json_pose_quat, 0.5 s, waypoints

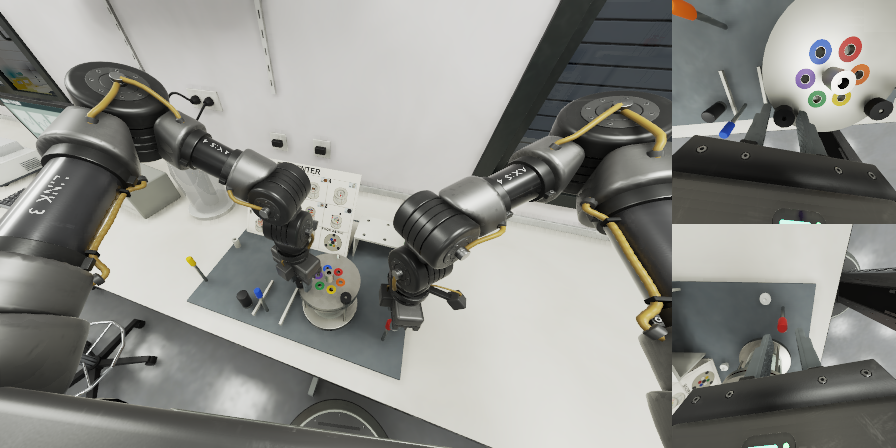R 345 -101 184, 0 0 -100, -100 -3 0, 32. L 413 128 172, 0 0 -100, -52 -86 0, 36. Base. Camera 130 8 688, 69 7 -72, 10 -99 0
{"right": {"position": [0.345, -0.101, 0.184], "rotation": [0.002, -0.718, 0.696, 0.000], "gripper": 0.032}, "left": {"position": [0.413, 0.128, 0.172], "rotation": [0.001, -0.964, 0.268, 0.000], "gripper": 0.036}, "base": [0.000, 0.000, 0.000]}

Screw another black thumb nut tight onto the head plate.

{"right": {"position": [0.345, -0.100, 0.184]}, "left": {"rotation": [0.000, -0.962, -0.273, 0.000]}, "base": [0.000, 0.000, -0.001]}
